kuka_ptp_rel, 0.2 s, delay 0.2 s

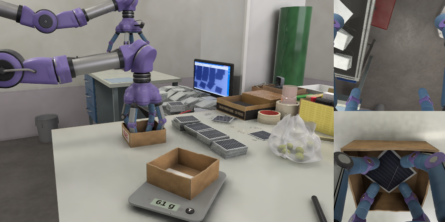R joints 39 -2 59 41 -122 85, 699 -240 26, 0 0 -100, 74 -67 0, 60, tips 0 -38 179, 41 0 180, 0 41 180, -42 0 179. L joints 66 4 44 58 -143 123, 778 305 259, 0 0 -100, -35 -94 0, 195, tips 0 110 179, 110 0 179, 0 -110 179, -110 0 179. Camera 464 -1159 361, 32 91 -26, 94 -33 0

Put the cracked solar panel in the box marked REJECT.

R: GRIP(66.2)
R: SET_thumb({thumb_x 0.0, thumb_y -10.7, thumb_z 2.8})
R: SET_index({index_x 12.6, index_y -0.2, index_z 3.4})
R: SET_middle({middle_x 0.0, middle_y 12.4, middle_z 3.4})
R: SET_ring({ring_x -12.0, ring_y -0.1, ring_z 3.4})
